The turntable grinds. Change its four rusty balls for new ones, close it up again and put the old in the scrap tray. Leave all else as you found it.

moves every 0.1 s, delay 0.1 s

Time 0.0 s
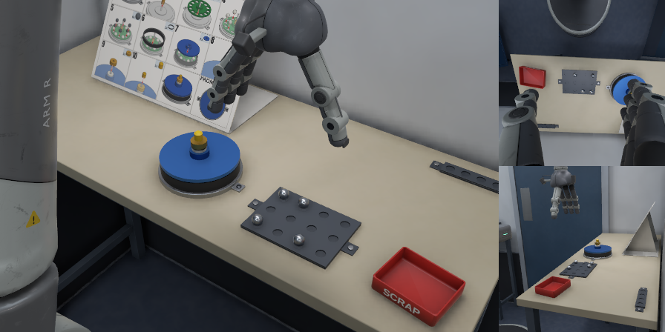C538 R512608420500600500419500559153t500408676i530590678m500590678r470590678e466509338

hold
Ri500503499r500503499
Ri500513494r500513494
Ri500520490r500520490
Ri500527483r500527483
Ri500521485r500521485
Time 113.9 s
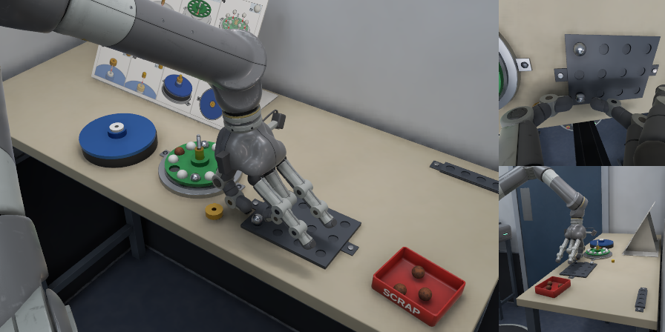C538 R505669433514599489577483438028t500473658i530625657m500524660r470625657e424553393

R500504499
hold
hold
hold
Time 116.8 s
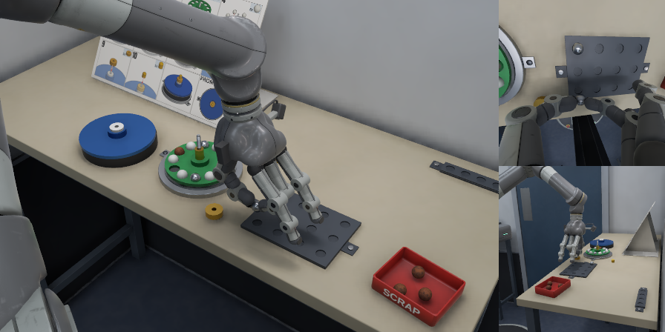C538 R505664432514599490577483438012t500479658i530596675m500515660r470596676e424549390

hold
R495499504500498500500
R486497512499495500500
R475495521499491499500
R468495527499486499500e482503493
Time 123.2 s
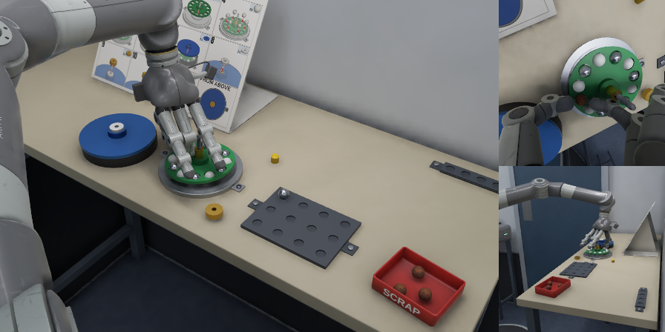C538 R468668478511597481547478414024t500475658i530623659m500522660r470625656e421581403

hold
hold
Rt500503500i500502498m500495500
Rt500503500m500495500
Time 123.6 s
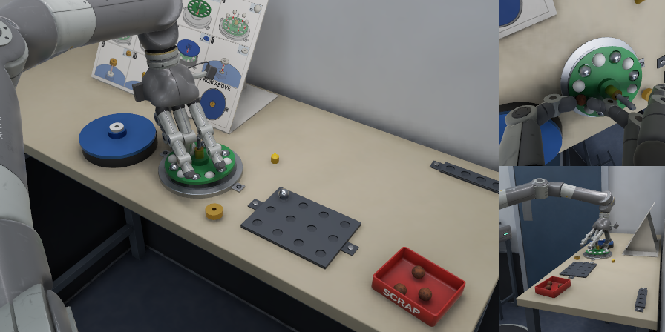C538 R468668478511597481547478414016t500479658i530622659m500518660r470625656e421581403

Rt500503500m500495500
Rt500500499m500499499r500499501
Rt500501498i500501499m500496497r500496503
Rt500503497i500497503m500493495r500493506
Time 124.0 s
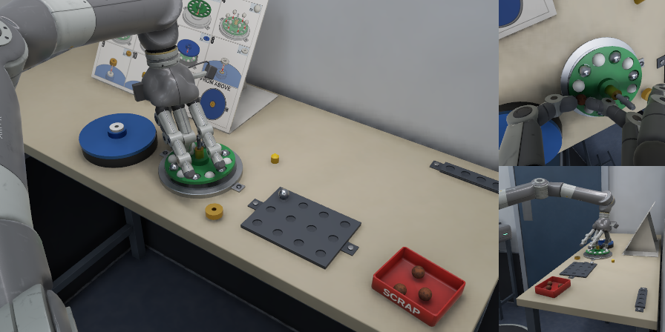C538 R468668478511597481547478414012t500480658i530622660m500516661r470625657e421581403

Rt500504498i500493506m500492496r500493506
Rt500506497i500492506m500491496r500492506
Ri500492506r500492506
Ri500493505r500492506
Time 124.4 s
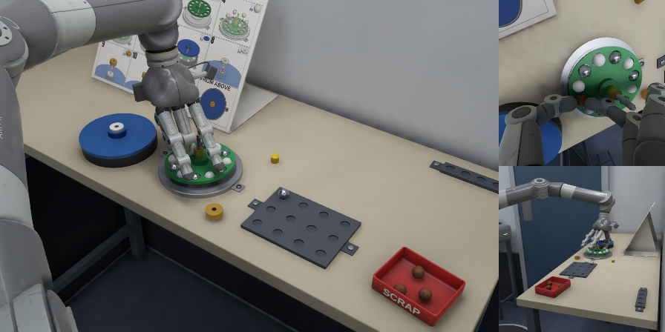C538 R468668478511597481547478414013t500480658i530615665m500515660r470617663e421581403

Ri500493504r500492505
Rr500492505
R500499500i500496503r500492505
R500495500i500493504r500492505
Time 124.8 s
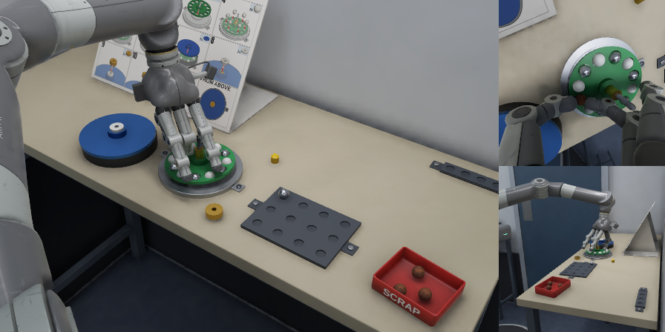C538 R468668478511597481547478414012t500480658i530606671m500515660r470607670e421581403

R500492500i500495503r500493504
R500490500i500500499r500496502
R500488500i500499500
R500487500
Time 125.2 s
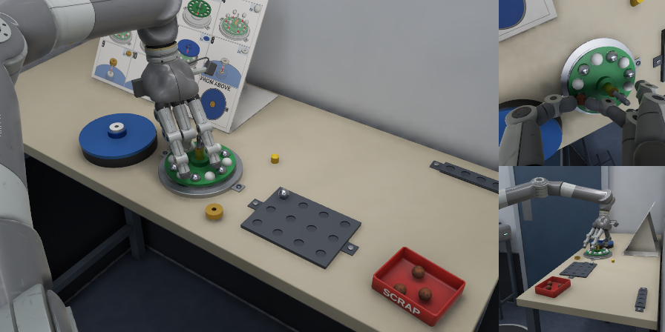C538 R468665479511597481547478414012t500480658i530601674m500515660r470599675e421579403

R500488499i500495502r500498500
R500493499
R500498500i500496502r500498501
Ri500497501r500498501
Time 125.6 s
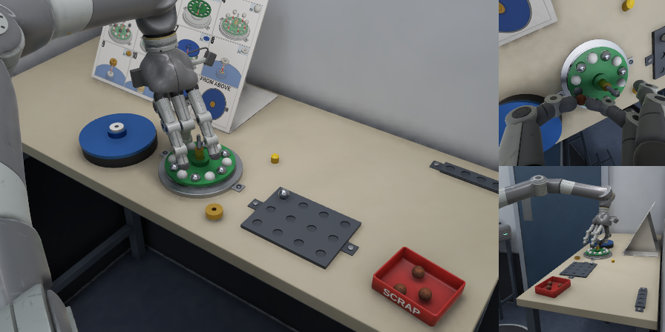C538 R468661478511598481547478414012t500480658i530598675m500515660r470596675e421577402

hold
R500496500
R500485500
R503475497500499500500
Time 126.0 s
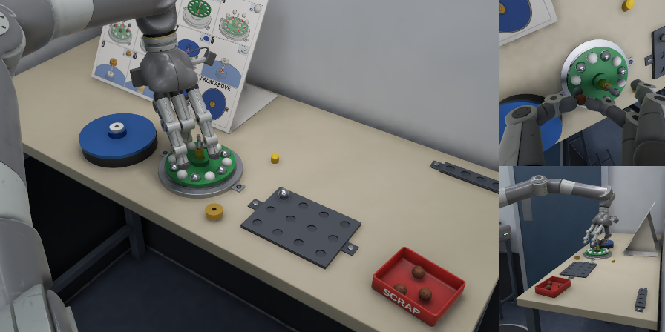C538 R468660479511597481547478414012t500480658i530595676m500515660r470595676e421577403

R511469490
R521472483500498501500e499480492
R532484475500497501500
R539497469500497500500
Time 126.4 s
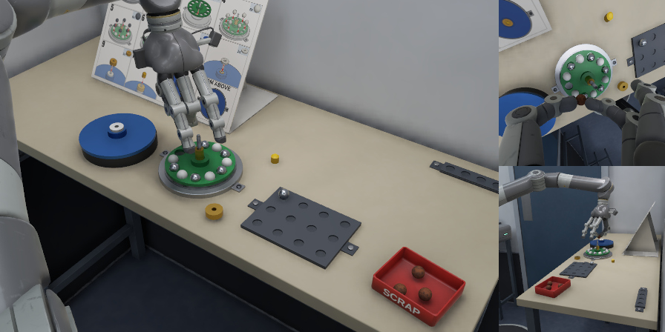C538 R472648475511598481549478415012t500480658i530595676m500515660r470594676e421569400

R541502467500497500500
R541503466500497500500
R541504466500497500500
R541505467500497500500
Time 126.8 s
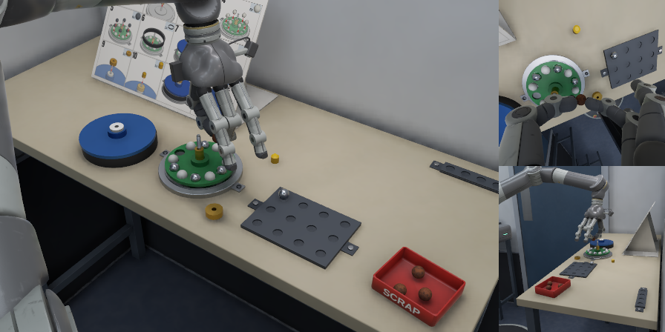C538 R490648460511598483553479418012t500480658i530595676m500515660r470594676e422561397

R541505467500497500500
R541504467500497499500e512492499
R541504467500496499500e513493500
R541504467500496500500e517492500
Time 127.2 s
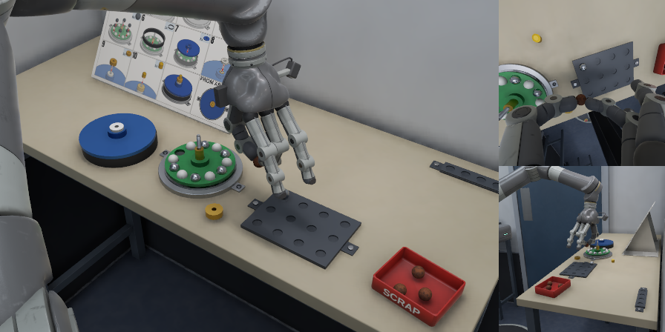C538 R508651445511598484557480420012t500480658i530595676m500515660r470594676e428555395

R541504467501497500500
R541504467501497500500
R540504467500496500500
R541505467500496500500
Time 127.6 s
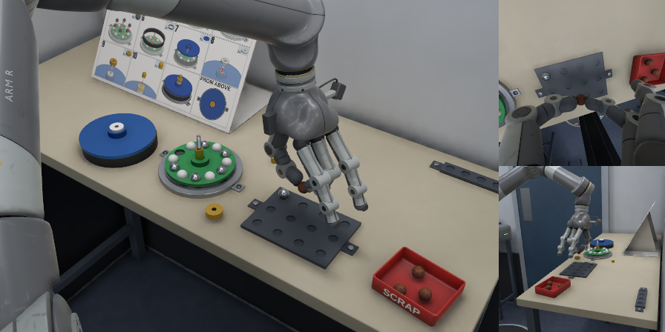C538 R527653430512598485562481424012t500480658i530595676m500515660r470594676e437551395

R541505467500497500500
R540504467501497500500
R541503467501497500500
R541504466500498499500e530500500
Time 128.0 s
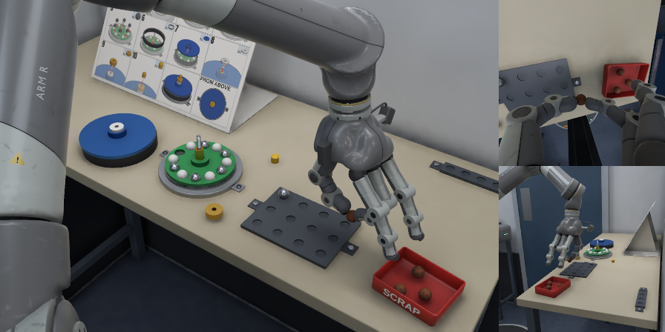C538 R545655416512598487566482427012t500480658i530595676m500515660r470594676e451548395

R540505467500498499500e531502499
R538505469500498500500e532501497
R534506472501498500500e530502497
R527508478
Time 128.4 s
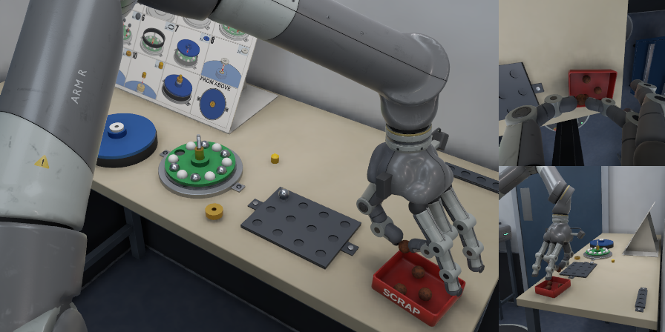C538 R563657401512598487569482430012t500480658i530595676m500515660r470594676e466548394

R517509487500499499500
R509508493
R504505496
hold
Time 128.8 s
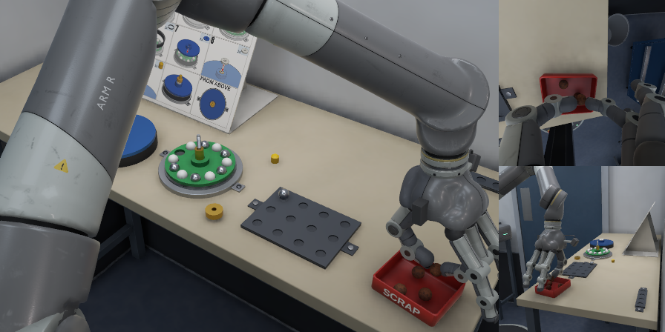C538 R571661394512599488570483431012t500480658i530595676m500515660r470594676e474550393

hold
hold
hold
R498505502
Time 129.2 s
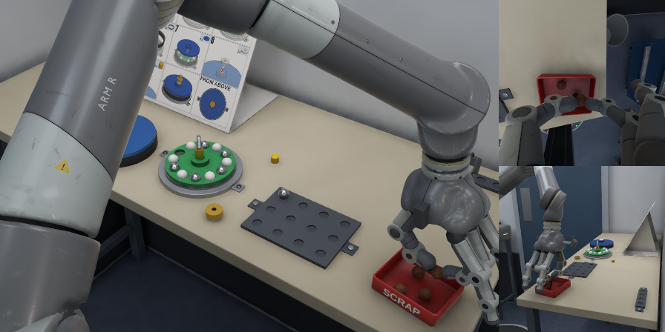C538 R572661394513598488570482431012t500480658i530595676m500515660r470594676e474550394

R497510503
R497511503
R499509501
R500507500
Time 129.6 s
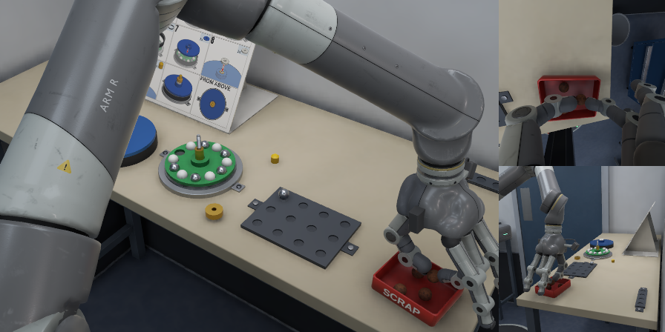C538 R571665395512598488570482431012t500480658i530595676m500515660r470594676e474552395

R500505500
R500503500
hold
hold
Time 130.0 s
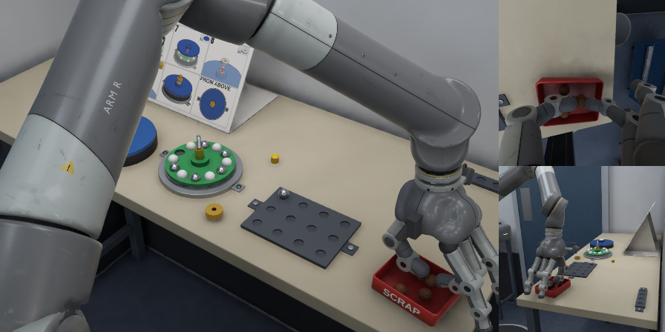C538 R571667395513598488570482431012t500480658i530595676m500515660r470594676e475553395

R500501500t500504498m500493496
Rt500501500m500498499
R500501500t500499500m500501500
R500501500t500498500m500502500
Rt500496500m500504500
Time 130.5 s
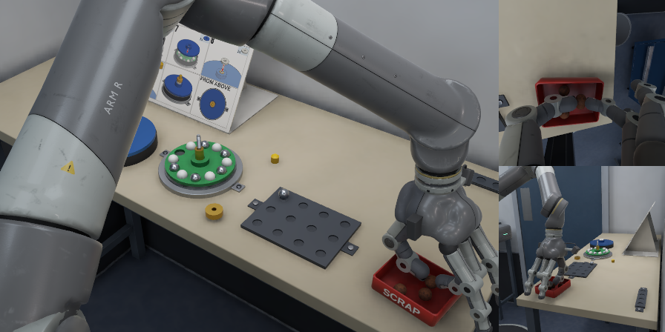C538 R571668395513598488570482431013t500480658i530595676m500515660r470594676e475553395

Rt500494500i500513493m500508500r500514493
R499496500i500520489r500520489
R498490501t500497500r500523486
R496486504i500514490
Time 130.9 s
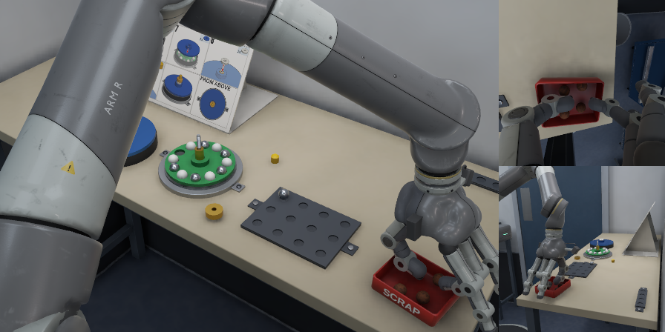C538 R571667395513598488570482431024t500475658i530606671m500522660r470606671e475553395

R492486509i500512491r500510492
R484488517500501500500r500506495
R477491524500503500500i500506496r500504496
R471495530500504500500
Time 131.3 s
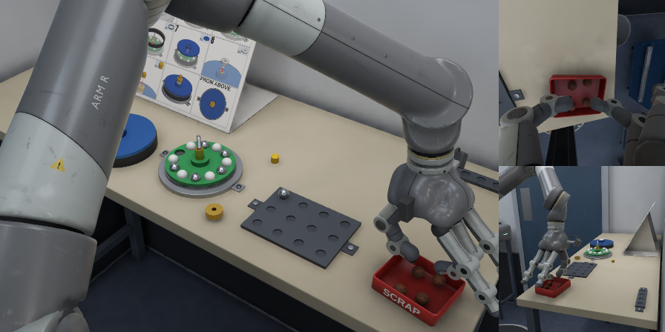C538 R566662399513598488569483430027t500473658i530623659m500524660r470622659e470550395

R467498534500505501500r500501499
R465499536500506501500r500505496
R465500536499506500500i500501499r500505496e471511508
R465500537500506500500e472513508
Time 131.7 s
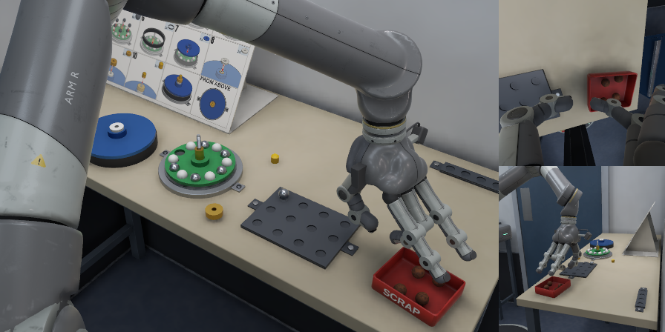C538 R552660414511599487564483425028t500473658i530624658m500524660r470622659e458552397

R465500537500506501500
R465499536500506501500
R465500535500506500500i500502498
R466500535500505500500
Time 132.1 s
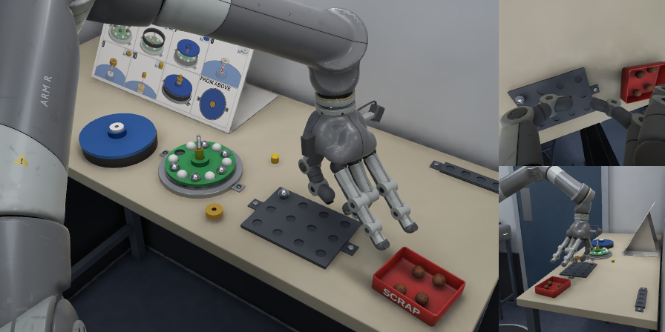C538 R537660430510598486556482419028t500473658i530623658m500524660r470624658e446557400

R467501534500505501500
R472503530501504501500
R477505524501502501500
R484507516500501501500
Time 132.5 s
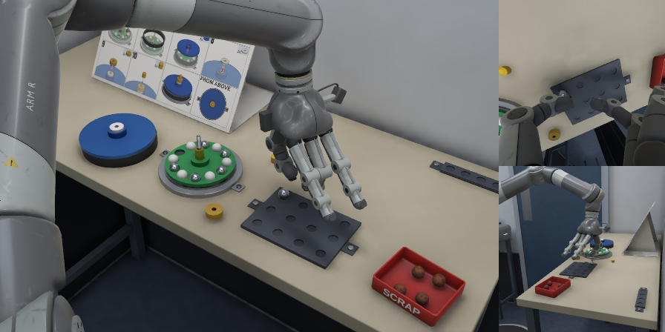C538 R522660445509598485550482415028t500473658i530623659m500524660r470623658e439562401

R492509509500501500500
R498506503
hold
hold
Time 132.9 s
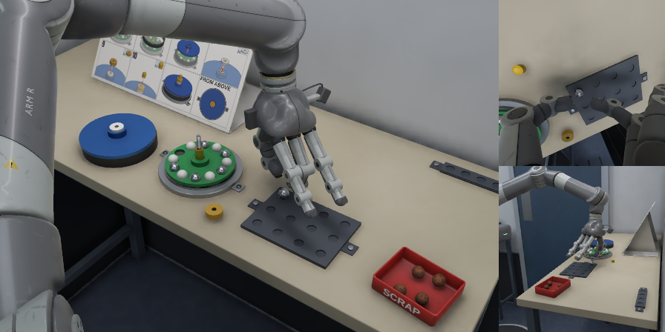C538 R518664450509598485548482414028t500473658i530623659m500524660r470623658e437565403

R500500500
R500501500
R500506499
R500512499e498509503
